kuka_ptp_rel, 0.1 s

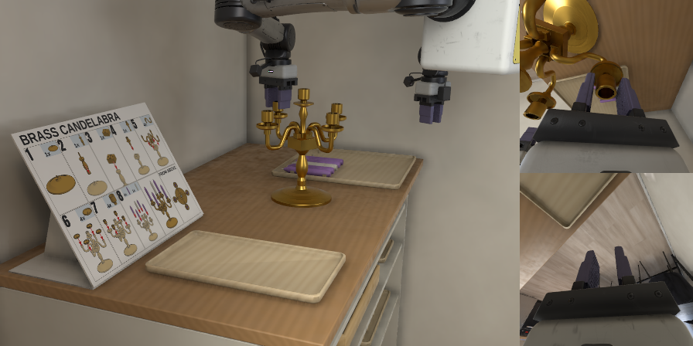R joints 75 69 -107 136 63 -73 77, 315 -290 1049, 0 0 -100, -8 -100 0, 28. L joints 86 22 -102 86 88 -76 155, 561 71 1098, 0 0 -100, 100 1 0, 36. Torso joints 523. Base. Camera -547 1145 1321, 71 -65 -26, -67 -74 1

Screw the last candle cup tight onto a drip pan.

L: PTP_REL {A1 0.00, A2 0.02, A3 0.10, A4 -0.06, A5 0.12, A6 -0.10, A7 0.38}
L: GRIP(0.4)
